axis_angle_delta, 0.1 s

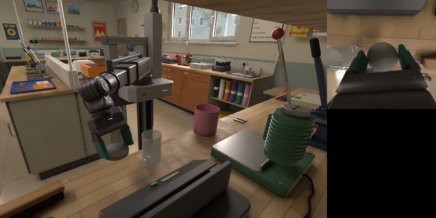R 575 -397 116, 47 10 -87, 21 -98 0, 77. Camera 1009 -558 414, -74 57 -36, 61 79 2

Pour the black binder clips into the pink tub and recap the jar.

position: -0.9 1.2 0.7; rotation: 0.24 -0.97 0.00 3.5; gripper: 6.7
